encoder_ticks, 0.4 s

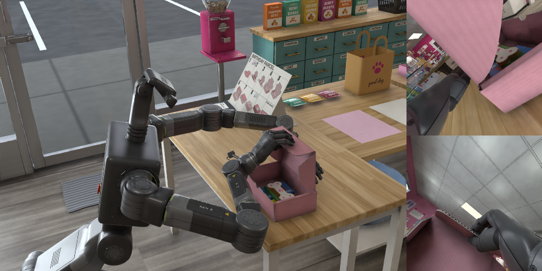R joints 90 24 -87 114 -41 -79 93, 606 19 994, 97 19 -16, 16 3 99, 0, tips 16 39 125, 22 52 124, 6 52 125, -12 52 121, -28 50 109. L joints 98 27 -88 50 132 -60 -69, 687 110 769, 5 -23 -97, -22 95 -23, 28, tips 56 -104 74, 27 -143 96, 4 -150 106, -18 -145 97, -40 -123 85. Torso joints 128. Base. Camera 152 -1347 1738, 10 89 -45, 99 -14 -5
3073,2321,1058,3348,1579,1154,3103,0,16,39,125,22,52,124,6,52,125,-12,52,121,-28,50,109,3167,2358,1049,2616,3555,1361,1263,28,56,-104,74,27,-143,96,4,-150,106,-18,-145,97,-40,-123,85,128,0,0,2048

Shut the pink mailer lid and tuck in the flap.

3124,2321,1115,3388,1819,1137,3012,0,16,39,124,22,53,124,5,53,125,-12,54,121,-28,51,109,3170,2360,1049,2621,3554,1362,1266,28,56,-104,74,27,-144,96,4,-153,102,-18,-145,98,-40,-123,85,127,0,0,2048
